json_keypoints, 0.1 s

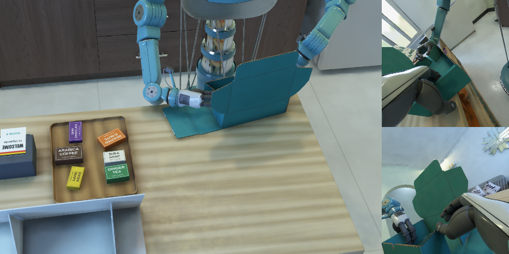R 489 -119 872, -14 97 -18, 90 20 39, 16, tips 19 36 122, 21 66 125, 4 67 125. L 435 104 830, 1 -1 -100, -20 98 -1, 44, tips 15 -23 125, 21 -83 126, 4 -83 126. Base. Camera 1846 -529 2222, -67 16 -73, 18 98 5
{"right": {"points": [506.3, -235.6, 893.8, 473.4, -122.4, 865.1, 505.4, -115.2, 879.0], "thumb": [19.3, 35.8, 122.0], "index": [21.0, 66.1, 125.3], "middle": [4.3, 66.7, 125.3]}, "left": {"points": [434.1, 104.2, 950.3, 428.3, 135.1, 830.1, 441.3, 72.0, 830.5], "thumb": [15.4, -23.4, 124.7], "index": [21.4, -82.8, 125.6], "middle": [4.0, -82.7, 125.7]}, "base": [0.0, 0.0, 0.000]}

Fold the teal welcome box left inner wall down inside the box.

{"right": {"points": [504.5, -236.1, 890.0, 467.4, -124.0, 859.3, 507.0, -114.9, 876.1], "thumb": [15.2, 27.2, 123.9], "index": [20.9, 65.8, 125.0], "middle": [3.9, 66.6, 125.3]}, "left": {"points": [434.9, 106.6, 948.5, 429.2, 136.1, 828.5, 441.5, 77.0, 828.5], "thumb": [15.4, -27.4, 124.7], "index": [20.3, -82.1, 125.6], "middle": [4.0, -80.9, 125.6]}, "base": [0.0, 0.1, 0.000]}
